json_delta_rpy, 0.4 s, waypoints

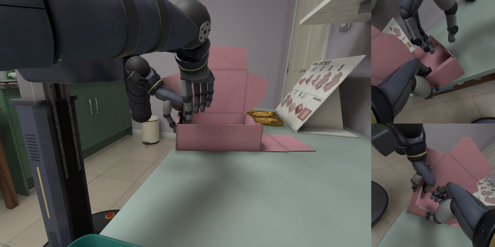R 400 -47 909, 0 17 -98, -5 98 17, 37, tips 15 21 125, 21 73 126, 4 73 125, -13 73 122, -27 75 109. L 354 27 839, 15 2 -99, -98 -15 -15, 3, tips 17 -30 124, 22 -49 124, 5 -48 126, -12 -50 120, -26 -48 109. Base. Camera 496 -507 1011, -22 94 -27, 97 24 1

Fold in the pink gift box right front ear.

{"right": {"position": {"x": -34.2, "y": -8.8, "z": -14.4}, "rotation": {"roll": 1.6, "pitch": 0.6, "yaw": -1.8}, "thumb": {"thumb_x": -0.1, "thumb_y": 0.0, "thumb_z": 0.0}, "index": {"index_x": 0.0, "index_y": -0.1, "index_z": 0.0}, "middle": {"middle_x": 0.0, "middle_y": 0.1, "middle_z": 0.7}, "ring": {"ring_x": 0.0, "ring_y": -0.1, "ring_z": 0.0}, "little": {"little_x": 0.0, "little_y": 0.5, "little_z": 0.0}}, "left": {"position": {"x": 1.0, "y": 0.2, "z": -1.6}, "rotation": {"roll": -0.1, "pitch": -0.2, "yaw": 0.2}, "grip": 0.00, "thumb": {"thumb_x": 2.2, "thumb_y": -31.1, "thumb_z": -13.0}, "index": {"index_x": -2.5, "index_y": 18.1, "index_z": -10.9}, "middle": {"middle_x": 0.8, "middle_y": 14.7, "middle_z": -9.4}, "ring": {"ring_x": 0.0, "ring_y": 0.1, "ring_z": 0.0}, "little": {"little_x": 0.1, "little_y": 0.3, "little_z": 0.1}}, "base": {"forward": 0.2, "left": 0.0, "turn_left": 0.0}}
